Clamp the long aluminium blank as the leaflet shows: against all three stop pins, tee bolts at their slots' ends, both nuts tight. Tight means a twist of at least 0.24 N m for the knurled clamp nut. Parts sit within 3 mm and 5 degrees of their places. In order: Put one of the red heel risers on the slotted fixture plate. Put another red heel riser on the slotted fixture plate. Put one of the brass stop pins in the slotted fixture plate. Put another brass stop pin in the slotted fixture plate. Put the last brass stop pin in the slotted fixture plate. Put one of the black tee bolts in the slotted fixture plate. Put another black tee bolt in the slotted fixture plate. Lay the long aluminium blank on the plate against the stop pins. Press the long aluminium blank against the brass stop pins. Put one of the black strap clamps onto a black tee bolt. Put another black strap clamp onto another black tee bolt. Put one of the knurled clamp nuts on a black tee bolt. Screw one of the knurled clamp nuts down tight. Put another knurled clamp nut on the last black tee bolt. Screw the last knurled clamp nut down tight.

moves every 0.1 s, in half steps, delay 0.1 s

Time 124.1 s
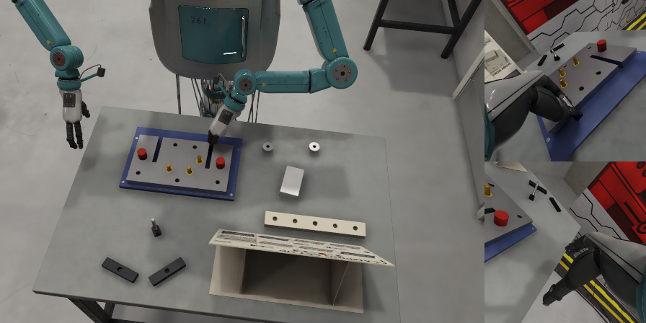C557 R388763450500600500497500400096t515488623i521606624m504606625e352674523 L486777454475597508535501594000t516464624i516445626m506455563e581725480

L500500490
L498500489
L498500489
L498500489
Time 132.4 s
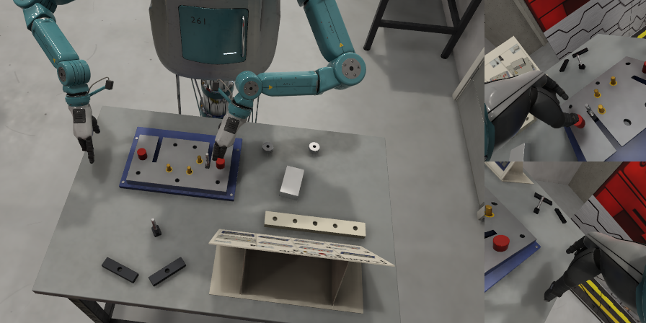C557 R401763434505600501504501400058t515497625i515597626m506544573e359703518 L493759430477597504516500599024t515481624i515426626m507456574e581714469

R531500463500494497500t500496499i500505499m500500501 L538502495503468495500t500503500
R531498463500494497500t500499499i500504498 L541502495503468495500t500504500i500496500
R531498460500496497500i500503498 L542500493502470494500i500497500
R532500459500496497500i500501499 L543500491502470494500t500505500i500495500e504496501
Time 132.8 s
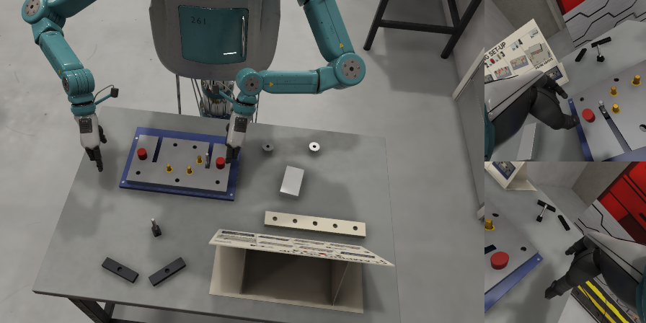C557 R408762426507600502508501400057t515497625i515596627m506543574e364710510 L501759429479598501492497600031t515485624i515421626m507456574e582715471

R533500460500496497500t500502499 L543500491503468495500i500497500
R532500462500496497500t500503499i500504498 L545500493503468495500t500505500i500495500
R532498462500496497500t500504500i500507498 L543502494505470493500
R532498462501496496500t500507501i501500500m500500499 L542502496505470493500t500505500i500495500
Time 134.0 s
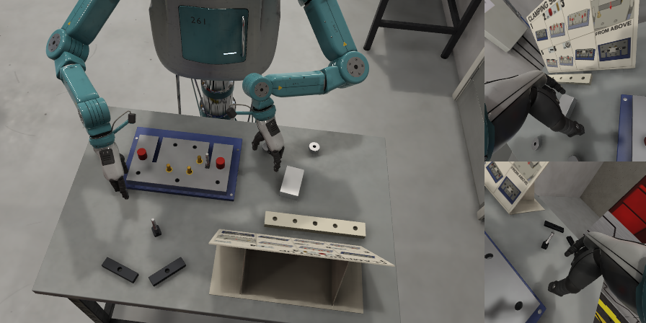C557 R430762401514599504518501402040t515511624i515590626m506543573e384719487 L531759424492600497428496569057t515503625i515404626m507456574e583716473

R531496460499494494500t500501500i500495499m500500501 L531502495503470495500t500505500i500495500
R531498460501494496500t500503500m500500501 L528502495503470495500e494492488
R531500460501494496500t501518498i501488500m500500497 L526504494503468495500t500504499i500496499e499468474
R531502460499492494500t500501500i500497500m500501500 L525504496502468494500e500452466
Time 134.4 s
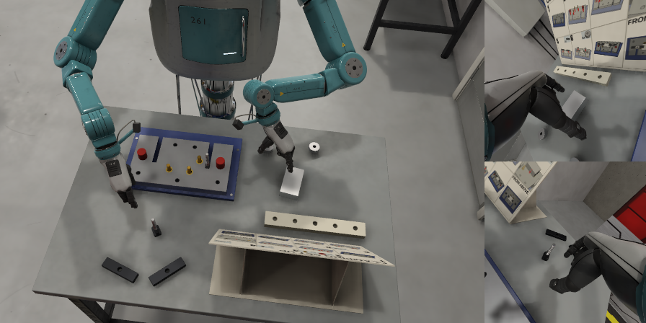C557 R436762394517598505522501402034t515515624i515585626m506543574e392718479 L536760423495600498416496554065t515508624i515399625m507456574e582714470

R532504462499492494500t500497500i500495500m500500501 L522504496502468494500t500504499i500496499e497452466
R531508463501494496500 L521504495503468495500e492460470
R531508463t500499500i500499500 L527508493503474495500e499464477
R530510465t500506499i500495499m500500499 L545520493502486497500t500501500e517468493
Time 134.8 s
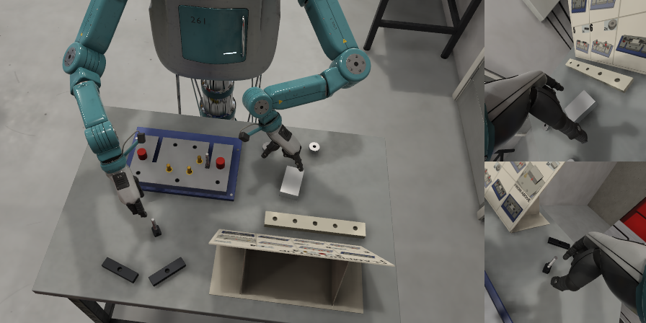C557 R443763386520598506527501404029t516516624i515578626m506544574e400716472 L541761422499600499405499533071t515512623i515395624m507456574e582705464

R527512470t499500500i500499500m501500500 L552530493501494498500
R519516477t500505500i500494500m500500499 L541538495
R510518485t500499500i499500500m500500501 L523540499
R502518494 L507534500
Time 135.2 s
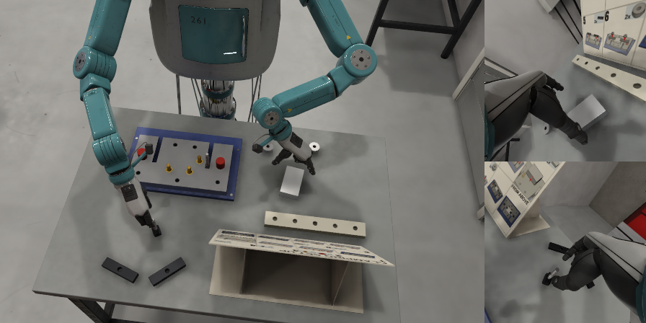C557 R448766380520598506527501404023t515520624i515574625m506544574e408714468 L551769421500600500404500528072t515512623i515395624m507456574e586704466

R500512497t500498500 L501524498
R500506500
hold
hold
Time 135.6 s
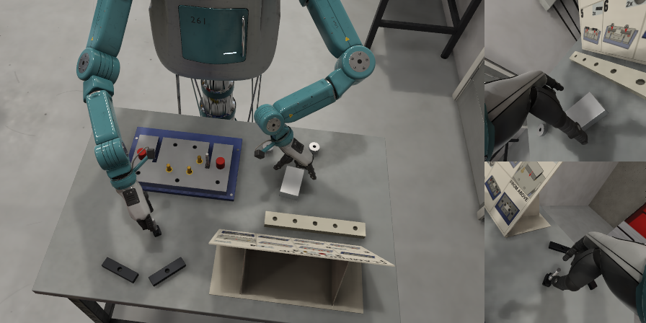C557 R448768379520598506527500404026t515518624i515575625m506544575e409715467 L551772421500600500404500528072t515512623i515395624m507456574e585705466

hold
R500506500t500502500i501498500m500500499
R500514500t500507499i501493499m500500498
R500520500t500501500i500499500m500500499
R500526500t501509499i501491499m500500499
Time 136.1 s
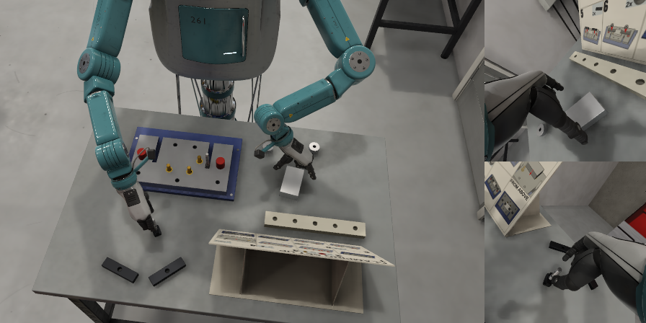C557 R448770379520598506527500404020t515522624i516571625m506544573e409715468 L551772421500600500404500528072t515512623i515395624m507456574e585705466

R500532500t500499501i500500501m500500501
R500536500t500502501i500497501
R499532502t499502501i499498501
R499524502t500508499i500491498m500500499
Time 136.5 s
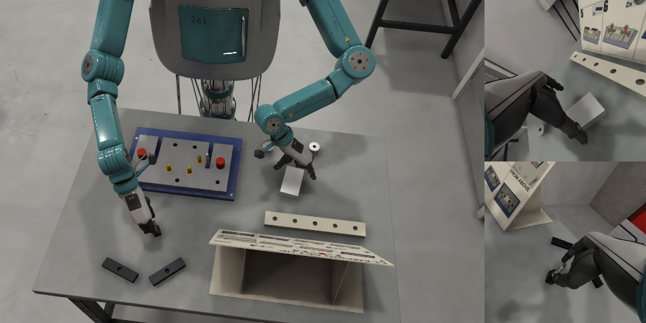C557 R448777379520598506527500404017t515524624i516569626m506543574e412716467 L551772421500600500404500528072t515512623i515395624m507456574e585705466

R499518502t500502500i500497500m500500501
R500514500t500501500m500500501
hold
hold
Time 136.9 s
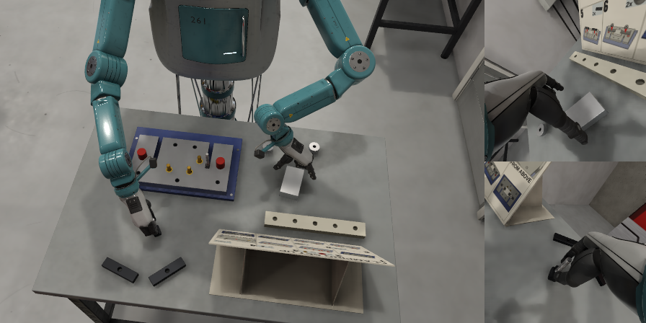C557 R448780380520598506527500404011t515528624i515565626m506543574e414716467 L551772421500600500404500528072t515512623i515395624m507456574e585705466

hold
Rt500505500i500493500
hold
Rt500505500i501492499
Rt500504500i501493499
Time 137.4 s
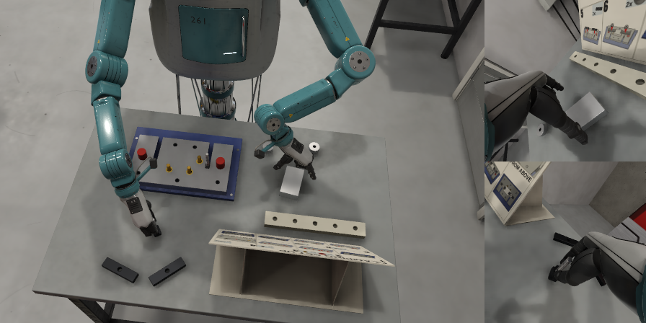C557 R448780380520598506527500404004t515532624i516560626m506543575e414716467 L551772421500600500404500528072t515512623i515395624m507456574e585705466

Rt500504500i501494500
Rt500504500i500501500
Rt500503499i500497499m500500499
Rt500506498i501493497m500500497
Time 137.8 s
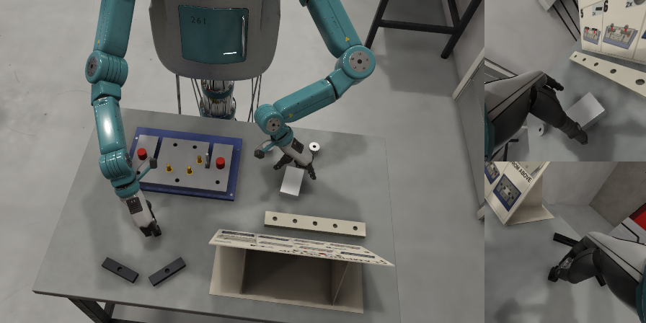C557 R448780380520598506527500404000t515535625i516557626m506543575e414716467 L551772421500600500404500528072t515512623i515395624m507456574e585705466

Rt500507498i501491497
Rt501508498i502490497m500500497
Rm500500497
Ri501492497m500500497
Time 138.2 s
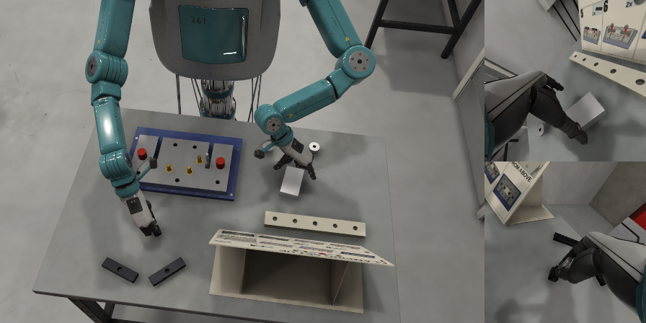C557 R448780380520598506527500404000t515535624i516555626m507544571e414716467 L551772421500600500404500528072t515512623i515395624m507456574e585705466

Ri501492497m500500497
R500496500
R500486500m500500497
R500472500
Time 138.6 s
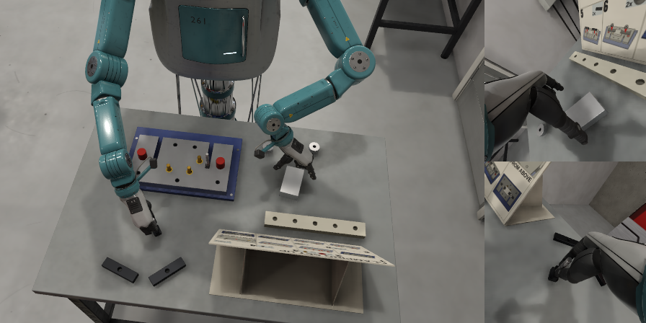C557 R448779380520598506527500404000t515535625i516555625m507544567e413716467 L551772421500600500404500528072t515512623i515395624m507456574e585705466

R499460502m500500497
R500448507
R500440514
R499442529m500501498
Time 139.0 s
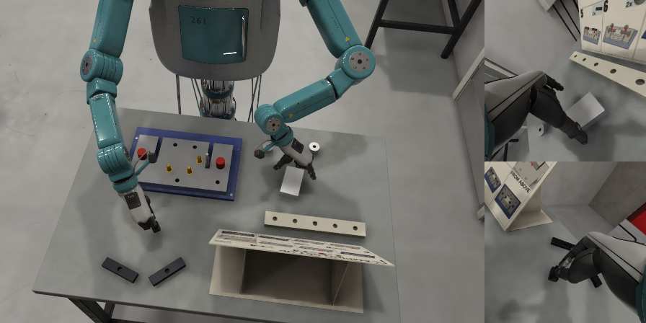C557 R448771381520598506527500404000t515535625i516555625m507544565e407716469 L551772421500600500404500528072t515512623i515395624m507456574e585705466

R497454545500504500500 L499500502
R495468558500512500500e445516539
R495478563501522498500
R495488565501524498500
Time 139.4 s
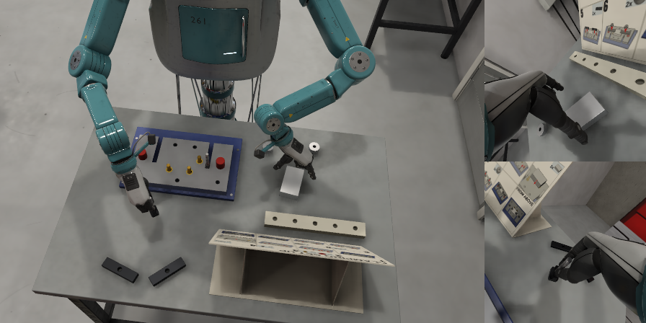C557 R447762390520598504521500402000t515535625i516555625m507545563e396720477 L551772421500600500404500528072t515512623i515395624m507456574e585705466

R494496567500524500500
R494500570500522500500
R495500573501520498500
R494500570501518498500
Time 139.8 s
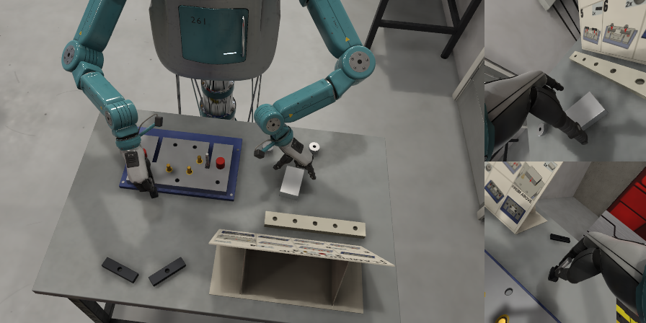C557 R446761405521598500503499400000t515535625i516555625m507545563e390725488 L551772421500600500404500528072t515512623i515395624m507456574e585705466

R493500569502518501500
R493500569502518501500
R494500570500518500500
R493500569500518500500
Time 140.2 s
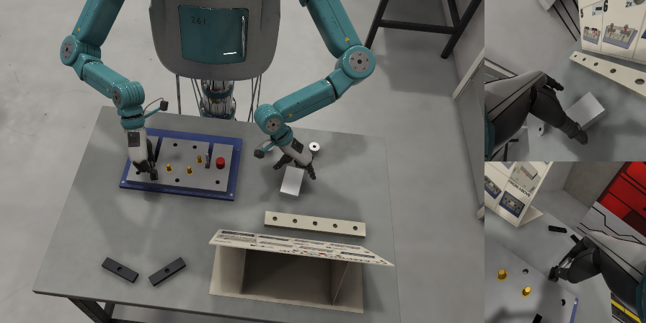C557 R444761421521598497488499401000t515535625i516555625m507545563e386729499 L551772421500600500404500528072t515512623i515395624m507456574e585705466

R493500571503518500500
R494502570503520500500
R497502569502522501500e494512543
R499504570500518500500
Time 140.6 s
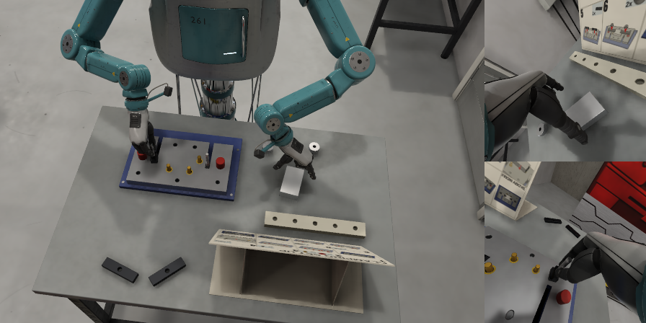C557 R443761434521598495475500403000t515535625i516555625m507545563e384731509 L551772421500600500404500528072t515512623i515395624m507456574e585705466

R500506572500512500500
R503510571
R506510568
R506512568502500501500e487496542
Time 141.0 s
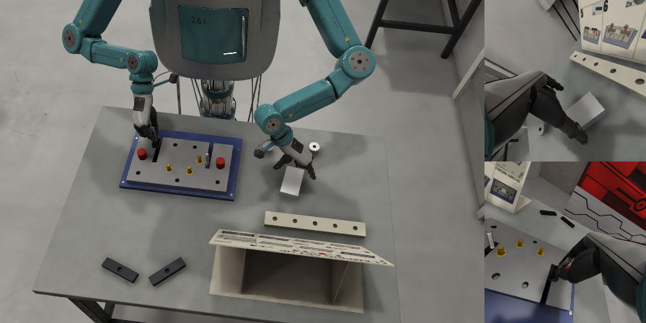C557 R443763451520598493468499405000t515535625i516555625m507545563e382732519 L551772421500600500404500528072t515512623i515395624m507456574e585705466

R504514567
R504520560
R504530550
R503536534
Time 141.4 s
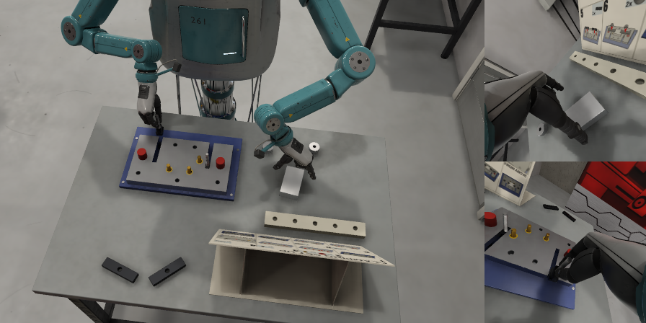C557 R444766462520598493468500405000t515535625i516555625m507545563e380731529 L551772421500600500404500528072t515512623i515395624m507456574e585705466

R499540512
R498536499
R500528497
R500518500
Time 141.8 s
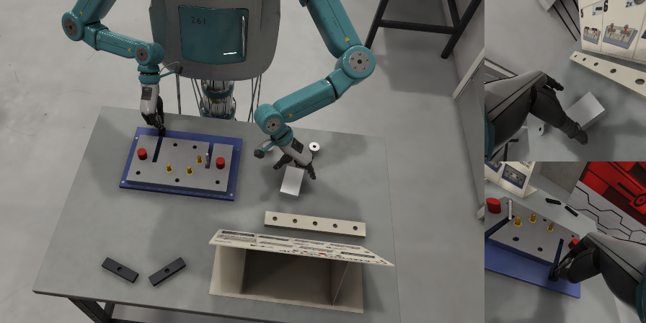C557 R444774465520598493468500405000t515535625i516555625m507545563e380731532 L551772421500600500404500528072t515512623i515395624m507456574e585705466

L500500500
hold
hold
hold
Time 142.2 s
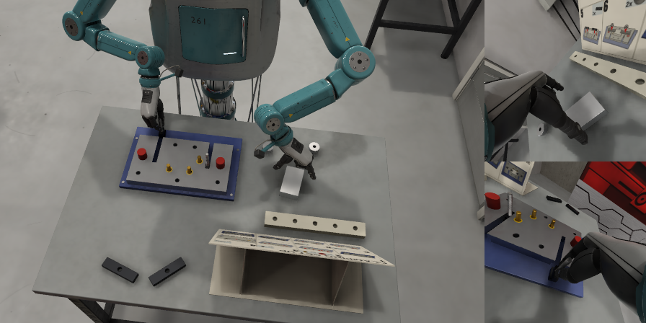C557 R444776465520598493468500405000t515535625i516555625m507545563e380731532 L551772421500600500404500528072t515512623i515395624m507456574e585705466

hold
R501500498500502500500
R502502497500504500500
R502502497500504500500
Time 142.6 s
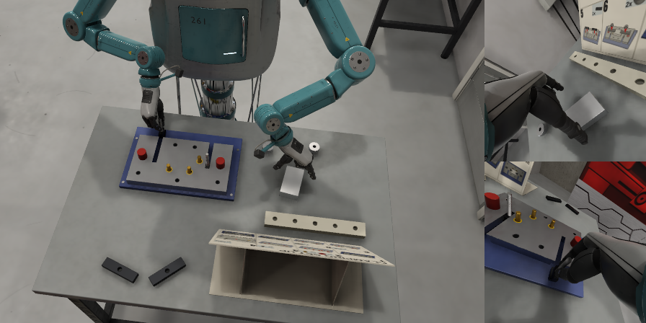C557 R444776465520598493467500406000t515535625i516555625m507545563e381731532 L551772421500600500404500528072t515512623i515395624m507456574e585705466

R502502497500504500500
R502504497500504500500
R502502497500504500500
R502502497500504500500
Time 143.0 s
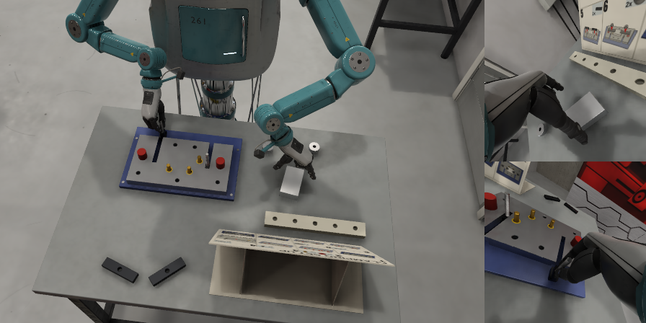C557 R445776464520598492464500407000t515535625i516555625m507545563e383733532 L551772421500600500404500528072t515512623i515395624m507456574e585705466

R500500497e500500493
R500500497
R500500497
hold
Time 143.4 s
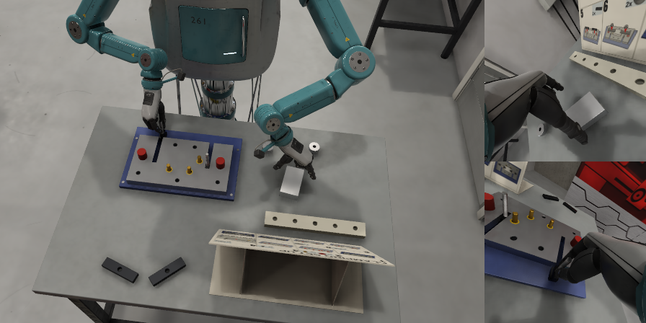C557 R445777463520598492463500407000t515535625i516555625m507545563e383733531 L551772421500600500404500528072t515512623i515395624m507456574e585705466

R498500499
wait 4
R501500498
R500500497
R499500494
R499500492
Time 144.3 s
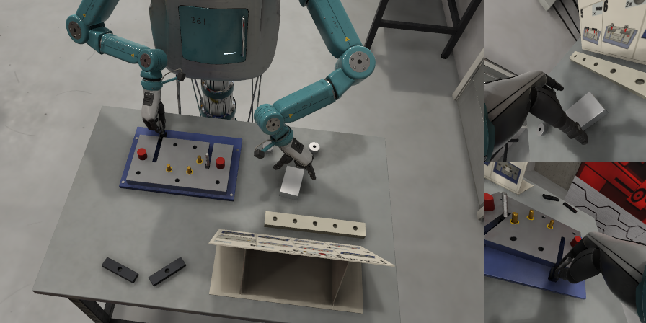C557 R444777463520598492463500407000t515535625i516555625m507545563e383733530 L551772421500600500404500528072t515512623i515395624m507456574e585705466

R500500490
R499500492
R499500492
R499500492
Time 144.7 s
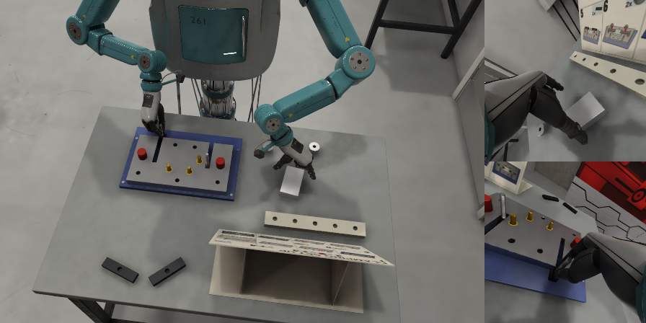C557 R444777461520598492463500407000t515535625i516555625m507545563e383733529 L551772421500600500404500528072t515512623i515395624m507456574e585705466

R499500494
R499500494
hold
hold
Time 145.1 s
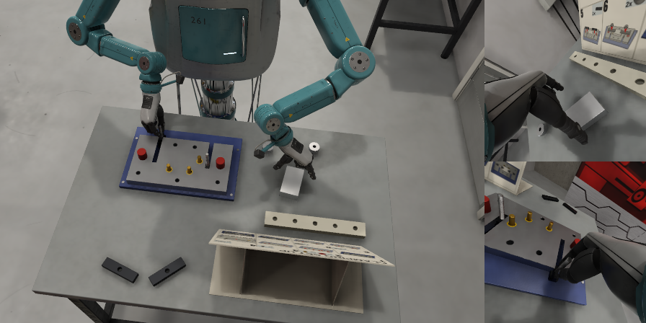C557 R444777460520598492463500407000t515535625i516555625m507545563e383733529 L551772421500600500404500528072t515512623i515395624m507456574e585705466

hold
R500500497
hold
R501500496
R500502493
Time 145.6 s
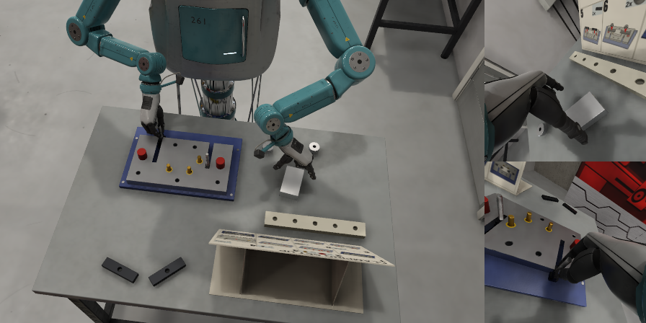C557 R444777459520598492463500407000t515535625i516555625m507545563e383733528 L551772421500600500404500528072t515512623i515395624m507456574e585705466

R499502492t502509497i501493498
R500500490
R498500489
R498500486
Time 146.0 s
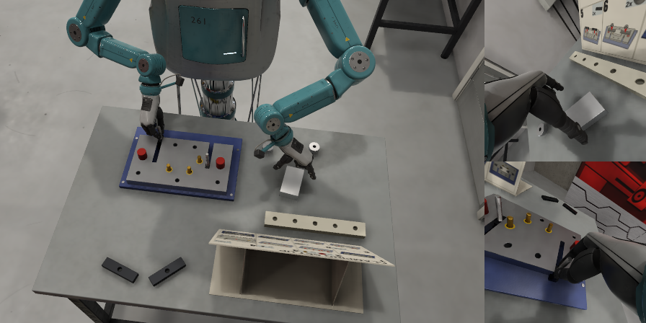C557 R444777457520598492463500407000t516536624i516555626m507545563e384734527 L551772421500600500404500528072t515512623i515395624m507456574e585705466

R498500486
R500500503
Ri501496498
hold
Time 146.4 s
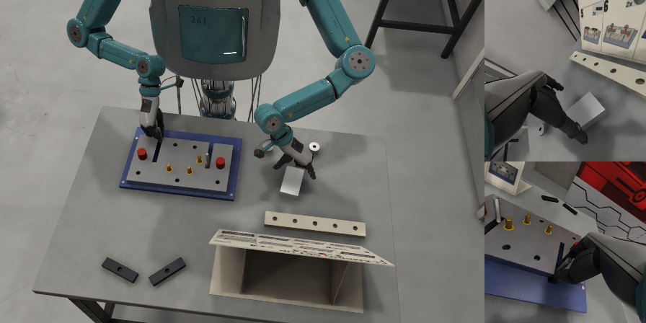C557 R444777457520598492463500407000t516534624i516554625m507545563e384734527 L551772421500600500404500528072t515512623i515395624m507456574e585706466

Ri501494498
Ri501493498
hold
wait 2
R499500502498500499500
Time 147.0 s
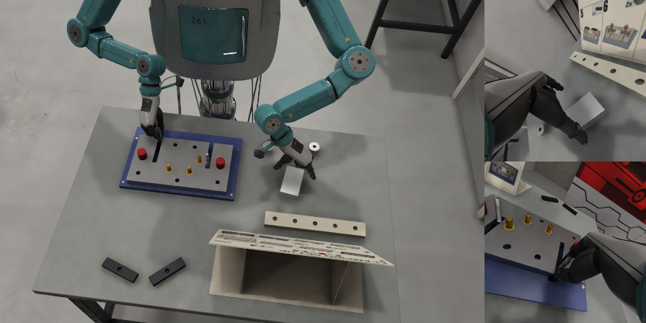C557 R444777457520598492463500407000t516536624i516555626m507545563e384734527 L551772421500600500404500528072t515512623i515395624m507456574e585705466

R499500502497500500500
R499500502494500501500
R500500503494500501500
R502500501
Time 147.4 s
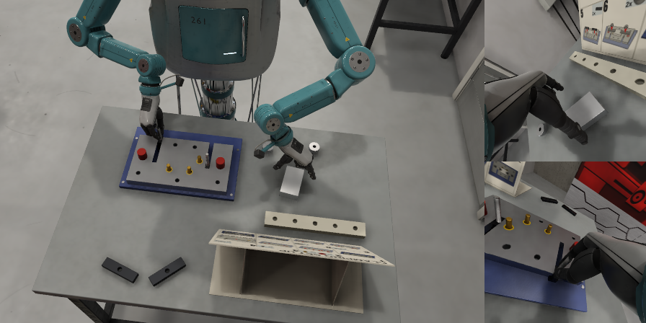C557 R444777457519598489463497407000t516536624i516555626m507545563e383733529 L551772421500600500404500528072t515512623i515395624m507456574e585705466

R501500496
R500500493
R499500492
R499500492
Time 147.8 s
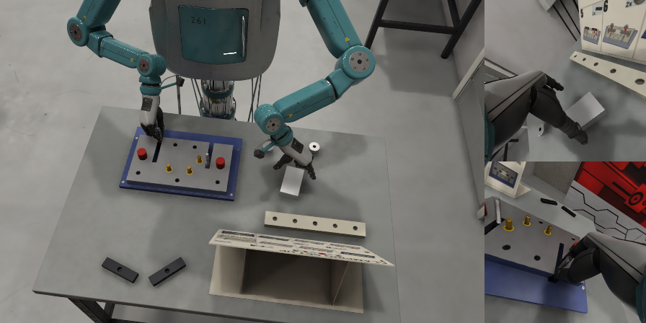C557 R444777457519597489463497407000t516535624i516555626m507545563e384734528 L551772421500600500404500528072t515512623i515395624m507456574e585705466

R499500492
R499500492
R499500492
R500500493
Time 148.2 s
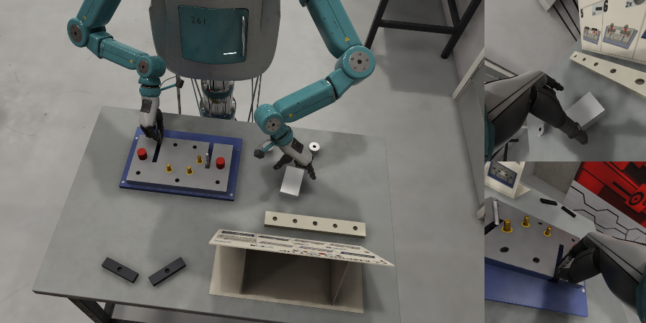C557 R444777455519597489463497407000t516535624i516555626m507545563e384734527 L551772421500600500404500528072t515512623i515395624m507456574e585705466

R499500494
hold
R500500497
R500500497
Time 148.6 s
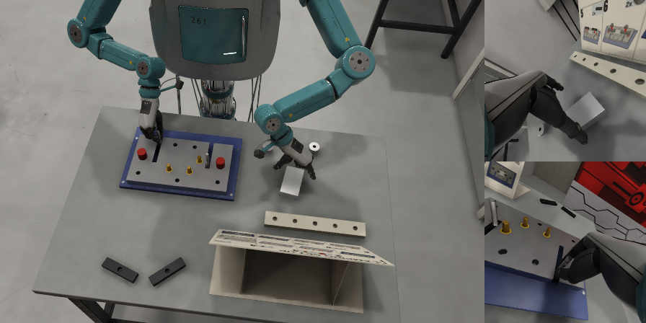C557 R443777454519597489463497407000t516536624i516555626m507545563e384734526 L551772421500600500404500528072t515512623i515395624m507456574e585705466

hold
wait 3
R500500497
R498500496
R497500493
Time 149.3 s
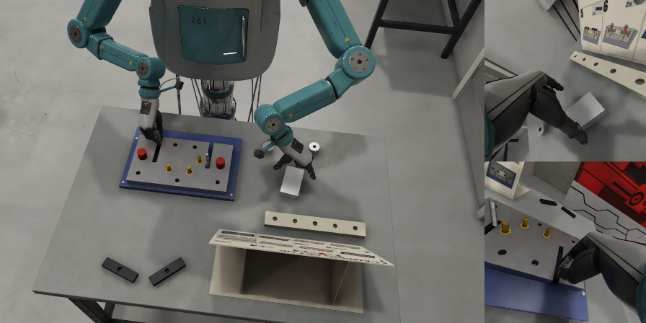C557 R443777453519597489463497407000t516535624i516555626m507545563e384734526 L551772421500600500404500528072t515512623i515395624m507456574e585705466

R499500492
R500500490
R501500488
R499500487
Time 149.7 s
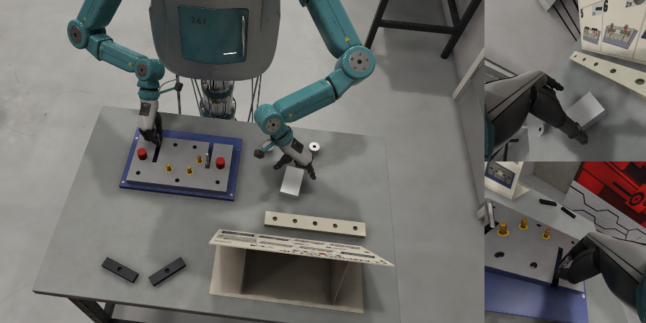C557 R443777452519597489463497407000t516535624i516555626m507545563e385734525 L551772421500600500404500528072t515512623i515395624m507456574e585705466

R498500489
R498500489
R499500487t500508498i501492497
R498500489
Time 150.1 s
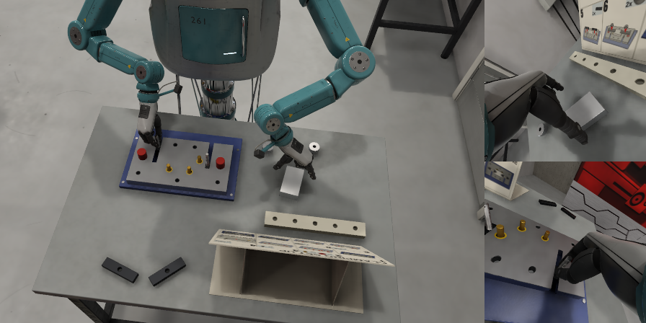C557 R443777449519597489463497407000t516535624i516555626m507545563e385734523 L551772421500600500404500528072t515512623i515395624m507456574e585705466

R498500489
R498498489
R499498487
R498498489
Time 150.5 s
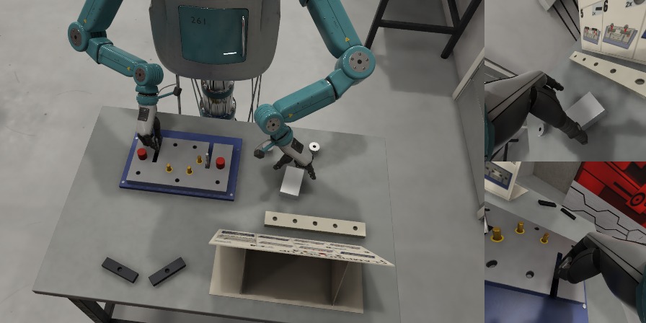C557 R442776447519597489463497407000t515535624i516555625m507545563e385735522 L551772421500600500404500528072t515512623i515395624m507456574e585705466

R498500489
R500500490
R500500490
R500500490
